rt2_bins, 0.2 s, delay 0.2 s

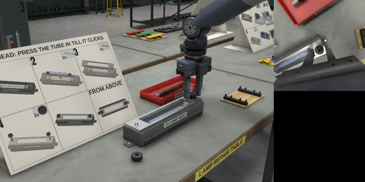R 433 -277 919, 0 0 -100, -79 -61 0, 39. Base. Camera 548 700 1316, 7 -93 -37, -100 -7 0

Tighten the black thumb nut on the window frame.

0 128 128 128 128 126 129 255 128 128 128
